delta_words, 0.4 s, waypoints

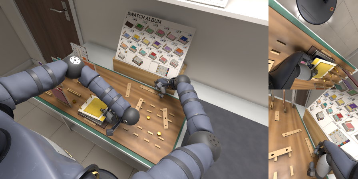R 162 684 566, -16 99 -3, -28 -2 96, 18, tips 17 24 107, 17 69 108, 6 44 74, -10 40 66, -22 39 59. L -139 675 424, -75 15 64, -11 -99 10, 1, tips 16 -38 125, 24 -55 125, 7 -53 125, -10 -43 56, -22 -42 51. Base. Camera 748, 3 76 65, 100 -3 0

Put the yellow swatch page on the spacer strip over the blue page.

R right 0 open 1t500500500i500500500m499500500r500500500l500500500 L left 2 tipnear 1 tipright 2 close 1t500482493i499506498m498510494r500500500l500500500 B500500500
